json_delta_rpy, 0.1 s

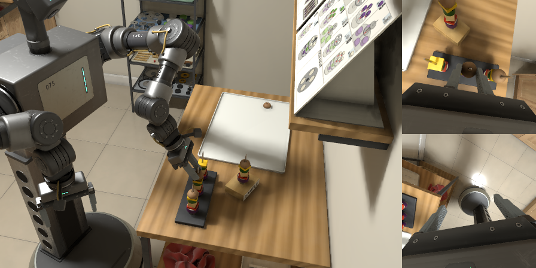R 403 -310 224, 0 0 -100, -57 -82 0, 110. L 568 84 124, 52 16 -84, 29 -96 0, 33. Base. Camera 1005 -741 1053, -35 69 -63, 88 48 3

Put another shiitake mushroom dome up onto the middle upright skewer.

{"left": {"position": {"x": 0.6, "y": -0.1, "z": -0.9}, "grip": 0.21}}
